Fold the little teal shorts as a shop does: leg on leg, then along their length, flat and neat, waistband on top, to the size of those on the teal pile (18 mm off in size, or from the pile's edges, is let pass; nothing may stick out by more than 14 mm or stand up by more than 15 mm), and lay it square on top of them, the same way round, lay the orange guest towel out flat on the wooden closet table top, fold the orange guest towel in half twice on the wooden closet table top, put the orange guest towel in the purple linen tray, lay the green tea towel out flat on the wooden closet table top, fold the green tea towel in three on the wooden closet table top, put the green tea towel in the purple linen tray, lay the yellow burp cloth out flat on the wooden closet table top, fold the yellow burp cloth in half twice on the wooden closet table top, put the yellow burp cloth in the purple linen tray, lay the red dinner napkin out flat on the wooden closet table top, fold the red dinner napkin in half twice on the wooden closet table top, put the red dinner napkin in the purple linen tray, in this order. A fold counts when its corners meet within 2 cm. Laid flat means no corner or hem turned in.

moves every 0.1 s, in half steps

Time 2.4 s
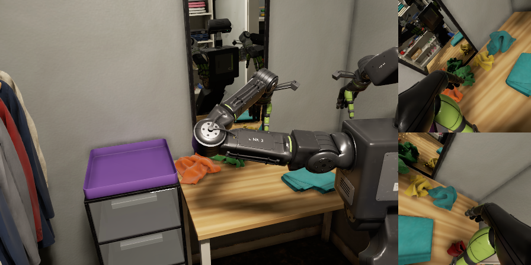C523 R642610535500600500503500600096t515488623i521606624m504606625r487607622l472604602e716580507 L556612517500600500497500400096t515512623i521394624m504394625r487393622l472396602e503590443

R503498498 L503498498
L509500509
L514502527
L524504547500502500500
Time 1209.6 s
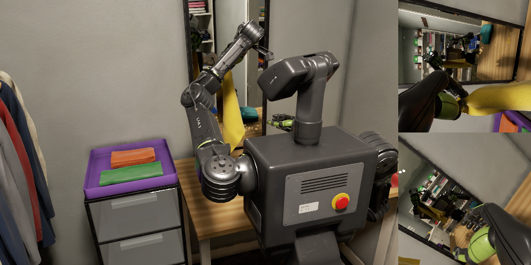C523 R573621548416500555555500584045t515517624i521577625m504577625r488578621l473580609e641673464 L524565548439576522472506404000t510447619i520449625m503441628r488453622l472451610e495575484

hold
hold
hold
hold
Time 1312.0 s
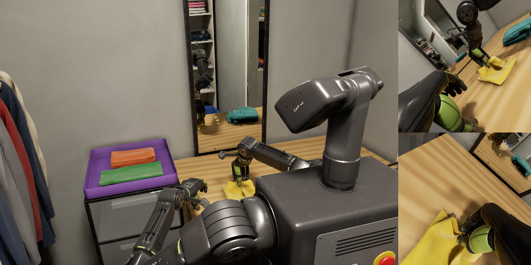C523 R533685529503599486481514597000t515540625i523551626m504549626r487547621l473549609e592636457 L492672485519588543466547419060t515491625i521416625m504416625r488415622l473413610e451657376

Re496496501
hold
hold
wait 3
R502496496
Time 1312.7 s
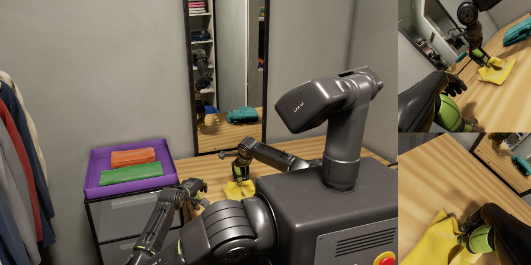C523 R533684529503599486481514597000t515540625i523551626m504549626r487547621l473549609e592636457 L492672485519588543466547419060t515491625i521416625m504416625r488415622l473413610e451657376

hold
hold
hold
R501500502
R501504504497500500500
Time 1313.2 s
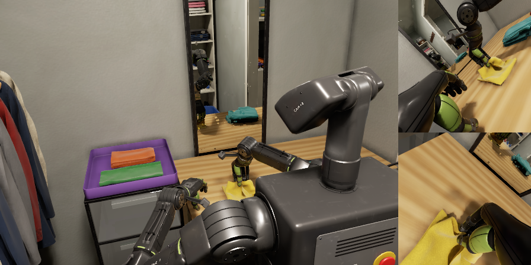C523 R533685529503599486481514597000t515540625i523551626m504549626r487547621l473549609e591636457 L492672485519588543466547419060t515491625i521416625m504416625r488415622l473413610e451657376

R500508507493500498500e475466503
R500510507492500499500e468458504
R503508508493500500500e466460500
R501508504496500501500e466466498
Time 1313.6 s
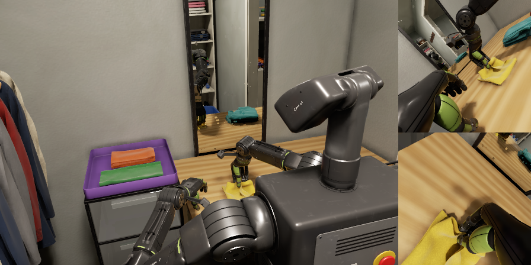C523 R533687531503598480481520596000t515540625i523551626m504549626r487547621l473549609e586629458 L492672486519588543466547419060t515491625i521416625m504416625r488415622l473413610e451657376

R502506503e472476496
R504504502e482486496
R503502500504500499500
R503502500508500501500
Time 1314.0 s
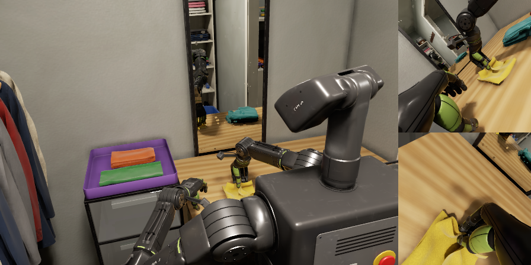C523 R532689532503598483481518597000t515540625i523551626m504549626r487547621l473549609e584628457 L492672485519588543466547419060t515491625i521416625m504416625r488415622l473413610e451657376

R504502502514500502500t501514495i497492497m500497498r500503501l499502500e539530509
R504504499517500503500t500505498i498500499m500503499r500507501l499506500e549532509
R505504496518500504500t500496500i499509501m500510500r500507500l501507500e544530505
R502502496516500505500t500497500i499505499m501507499r500507500l500507500e534526500
